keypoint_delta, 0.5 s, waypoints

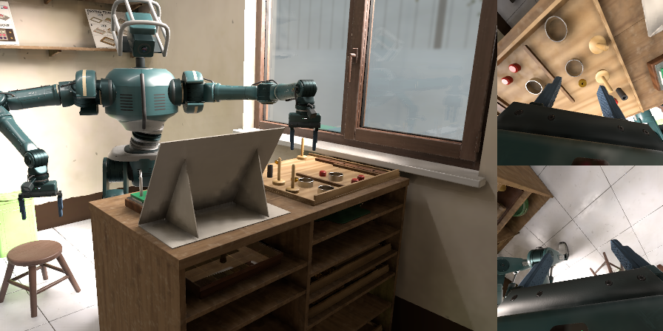R -739 561 1434, 0 100 0, -96 0 -29, 110. L 203 305 1493, 0 100 1, -100 0 7, 68. Base. Camera 1244, 0 25 97, 100 -2 0

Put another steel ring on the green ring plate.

R500500500 L518573507500500497500500501
